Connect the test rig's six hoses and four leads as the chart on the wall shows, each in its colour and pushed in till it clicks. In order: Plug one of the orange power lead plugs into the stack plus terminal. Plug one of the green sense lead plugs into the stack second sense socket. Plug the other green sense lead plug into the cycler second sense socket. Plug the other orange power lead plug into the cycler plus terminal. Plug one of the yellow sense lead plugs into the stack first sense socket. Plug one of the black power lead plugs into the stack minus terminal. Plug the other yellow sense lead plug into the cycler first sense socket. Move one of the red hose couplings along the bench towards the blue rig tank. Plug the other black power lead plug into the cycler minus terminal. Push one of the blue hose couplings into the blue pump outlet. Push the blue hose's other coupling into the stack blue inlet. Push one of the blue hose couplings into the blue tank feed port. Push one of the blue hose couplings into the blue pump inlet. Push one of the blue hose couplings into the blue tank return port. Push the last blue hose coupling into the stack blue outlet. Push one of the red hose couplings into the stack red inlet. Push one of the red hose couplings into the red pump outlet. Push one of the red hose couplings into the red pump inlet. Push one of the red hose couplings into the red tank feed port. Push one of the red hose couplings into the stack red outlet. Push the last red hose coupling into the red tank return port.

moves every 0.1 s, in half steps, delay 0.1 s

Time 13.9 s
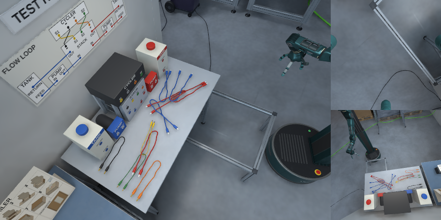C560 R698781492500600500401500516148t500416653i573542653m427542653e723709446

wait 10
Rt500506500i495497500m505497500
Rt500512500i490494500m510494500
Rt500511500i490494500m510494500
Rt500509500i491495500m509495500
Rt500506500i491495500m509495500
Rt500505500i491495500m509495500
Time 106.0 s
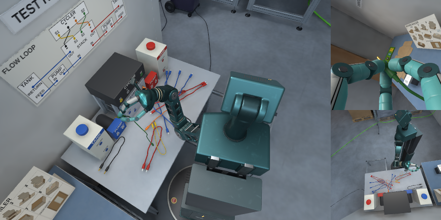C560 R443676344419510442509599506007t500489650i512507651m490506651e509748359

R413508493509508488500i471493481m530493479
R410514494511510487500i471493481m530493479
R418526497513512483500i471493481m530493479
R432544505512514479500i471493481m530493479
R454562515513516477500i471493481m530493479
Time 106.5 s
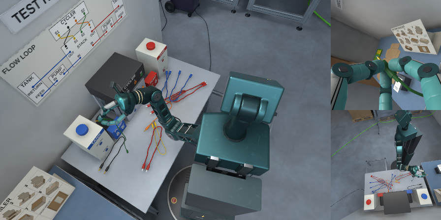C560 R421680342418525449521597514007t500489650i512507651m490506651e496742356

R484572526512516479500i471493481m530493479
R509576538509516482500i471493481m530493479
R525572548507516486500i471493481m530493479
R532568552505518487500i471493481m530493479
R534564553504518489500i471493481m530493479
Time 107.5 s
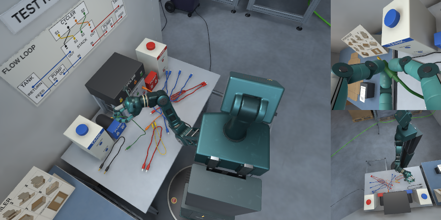C560 R427715365417552479550585514007t500489650i512507651m490506651e512753352

R538556559501518492500t500501500i471493481m530493479
R538556559502520494500i471493481m530493479
R537552561502522494500i471493481m530493479
R538550563500522494500i471493481m530493479
R540548566500524496500i471493481m530493479
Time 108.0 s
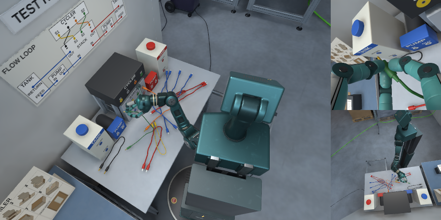C560 R437730381418557494557582505007t500489650i512507651m490506651e523759349

R540548566501524498500i471493481m530493479
R539546568500524500500i471493481m530493479
R535540562500522500500i471493481m530493479
R529532549501520498500i471493481m530493479
R520520533501514498500i471493481m530493479
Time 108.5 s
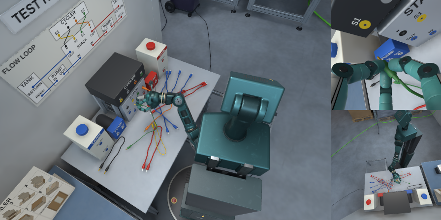C560 R447742399420559510558581492007t500489650i512507651m490506651e530762346

R509510516i471493481m530493479
Ri471493481m530493479
Ri471493481m530493479
Ri471493481m530493479
Ri471493481m530493479
Ri471493481m530493479
Ri471493481m530493479
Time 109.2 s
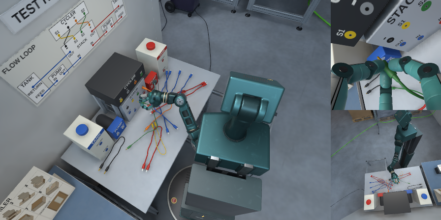C560 R449745404421559515558581489007t500489650i512507651m490506651e532762345

R501502503500502500500i471493481m530493479
R504514517499508497500i471493481m530493479
R506528534498514493500i471493481m530493479
R508542554495520490500i471493481m530493479
R509552567494524487500i471493481m530493479
R511556573493528485500i471493481m530493479
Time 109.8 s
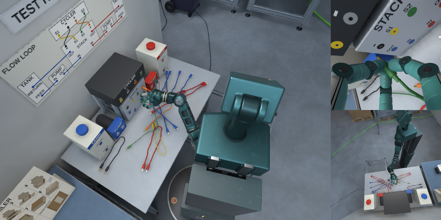C560 R450751410425563521560578482007t500489650i512507651m490506651e532762345

R508556569492526486500i471493481m530493479
R495552560495520490500i471493481m530493479
R480548548496514492500i471493481m530493479
R472536534i471493481m530493479
R473526522500504500500i471493481m530493479
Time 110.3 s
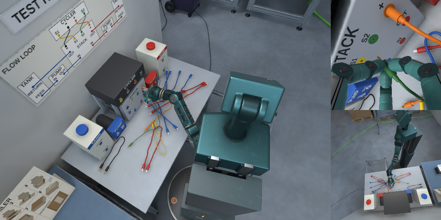C560 R450765427437572530563570466007t500489650i512507651m490506651e528760350

R485512512i471493481m530493479
Ri471493481m530493479
R501498498i471493481m530493479
Ri471493481m530493479
Ri471493481m530493479
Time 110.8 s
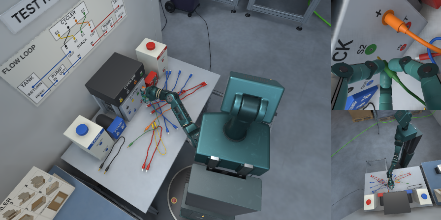C560 R447769431438572532562570465007t500489650i512507651m490506651e526758352

Ri471493481m530493479
Ri471493481m530493479
Ri471493481m530493479
Ri471493481m530493479
Ri471493481m530493479
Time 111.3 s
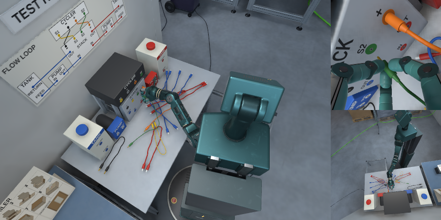C560 R447769430438572532562570465007t500489650i512507651m490506651e526759352

R494500504i471493481m530493479
R486500508i471493481m530493479
R481500510500498500500i471494481m530493479
R483500511i471494481m530493479
R488500508i471494481m530493479
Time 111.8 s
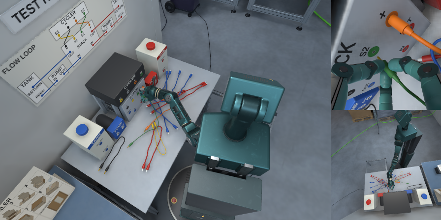C560 R444769432438572531563570465007t500489650i512507651m490506651e525757353

R491500507i471494481m530493479
R490498505i471494481m530493479
R490500505i471494481m530493479
R492500504i471494481m530493479
Ri471494481m530493479
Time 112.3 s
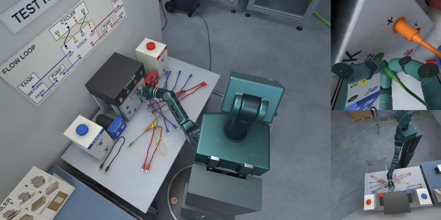C560 R442769433438572531563570465007t500489650i512507650m490506651e523756355

Ri471494481m530493479
Ri471494481m530493479
Ri471494481m530493479
R497500501504500506500t500506497i463488471m538487467
R497502501512500515500t500507496i462487469m539486465
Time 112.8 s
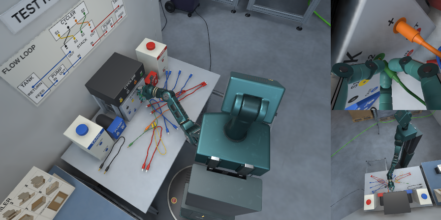C560 R441769434437572531563570465007t500489650i512507650m490506651e523756356

R498502499516500525500i463488470m537488468
R501500498518500532500t500506497i464489473m536489471
R502498501516502532500i464489473m536489471
R502498501513502528500t500504498i464489472m536489470
R497500503508500520500t500515489i470483476m530483475
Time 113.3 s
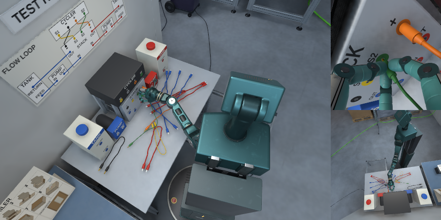C560 R441769433424551539545586475004t500493648i512507650m491505650e527759350

R491498507505500510500
R486496508t500513491
R484496509t500510493i469482475m531482474
R481496512t500509494
R478496513
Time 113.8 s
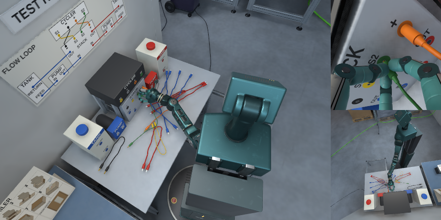C560 R440769434421545541539589477002t500496645i512507650m490506650e527759350

R478498513i469483475m531483475
Rt500510493i470483476
hold
hold
R497500501
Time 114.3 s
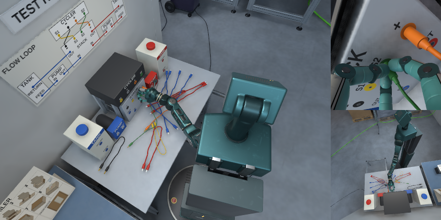C560 R439769435421545541539589477002t500497644i512507650m490506650e526758352

R508500496
R508502496
hold
R506500496
hold
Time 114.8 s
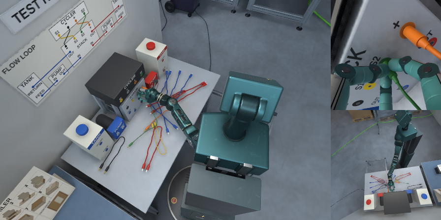C560 R439769434420545541539589478002t500497645i512507651m490506651e527759350

Rt500512492i467481471m533481470
R503500499t500514490i465480468m535480466
R501500498t500510493i471483478m529484477
Rt500503498i489494494m511494494
Rt500499500i501500500m499500500
Rt500498500
